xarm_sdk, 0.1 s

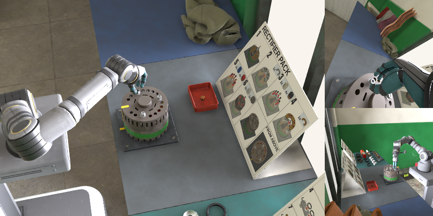R 432 45 147, 0 0 -100, 63 78 0, 21, tips 13 22 104, 20 56 105, 5 56 105. Base. Camera 315 -1001 1279, 12 64 -76, 98 -21 -2
arm.set_servo_cartesian([432.3, 45.1, 147.4, 180.0, 0.0, 141.0])
arm.set_gripper_position(219)
arm.move_thumb(12.9, 22.5, 104.1)
arm.move_index(19.9, 55.9, 105.3)
arm.move_middle(4.9, 55.9, 104.8)
base.move(0.0, 0.0, 0.0)

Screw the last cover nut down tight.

arm.set_servo_cartesian([433.0, 45.1, 146.3, 180.0, 0.1, 171.2])
arm.set_gripper_position(218)
arm.move_thumb(13.1, 22.2, 104.0)
arm.move_index(20.1, 56.6, 105.2)
